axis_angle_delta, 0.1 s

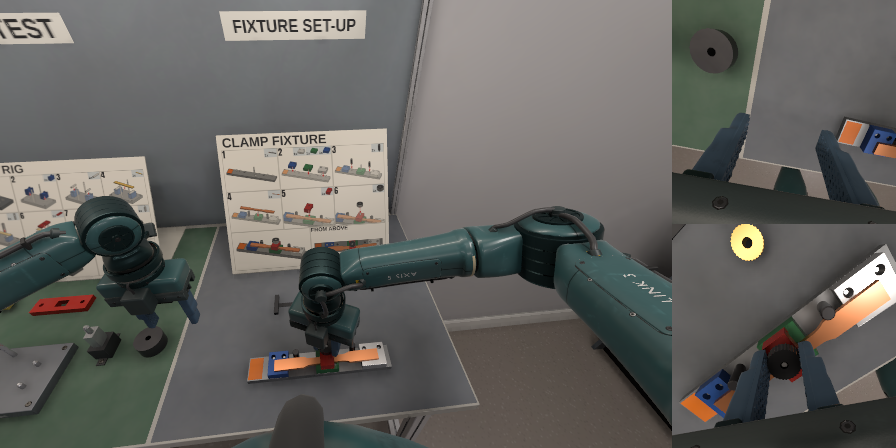R 378 -18 62, 0 -1 -100, -43 -90 1, 26. L 414 244 144, 0 -1 -100, 1 -100 1, 60. Base. Head -6 40. Camera 114 -9 585, 76 -8 -64, -10 -99 0

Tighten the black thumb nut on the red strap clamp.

right position: 0.0 0.1 0.0; rotation: 0.00 -0.02 -1.00 29.5; gripper: 0.0
left position: 0.0 0.0 0.0
